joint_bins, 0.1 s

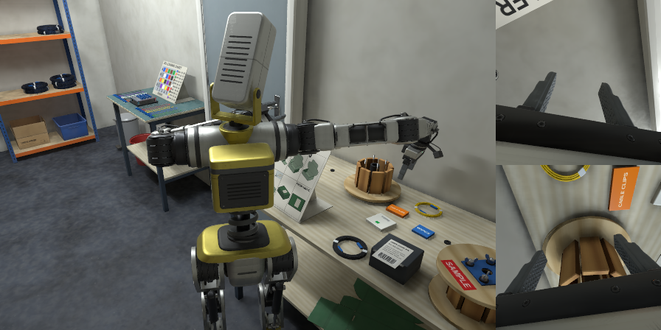R joints 63 103 -85 61 117 -73 -87, 224 -701 936, 15 12 -98, -64 77 -1, 98. L joints 73 10 -79 114 3 -43 34, 406 -205 1170, 50 -86 0, 71 41 57, 62. Torso joints 436. Base. Camera -932 86 1620, 88 -11 -46, -13 -99 -2

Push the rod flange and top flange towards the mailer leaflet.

127 121 118 118 138 134 118 239 128 128 128 128 128 128 128 145 128 128 128 128
